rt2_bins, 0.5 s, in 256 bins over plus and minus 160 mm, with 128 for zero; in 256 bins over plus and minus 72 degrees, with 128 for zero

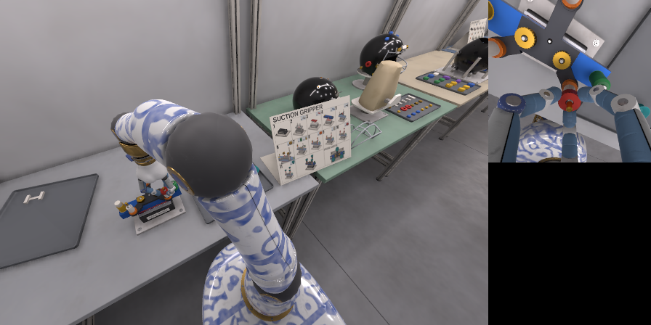R 446 168 148, -1 0 -100, 2 -100 0, 22, tips 0 -20 146, 17 10 146, -16 9 146. Base. Head -30 47. Camera 9 111 657, 59 -34 -73, -50 -87 0

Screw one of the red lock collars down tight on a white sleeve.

0 128 128 128 128 128 95 237 128 126 129 131 130 130 126 129 129 128 128 128 128 128
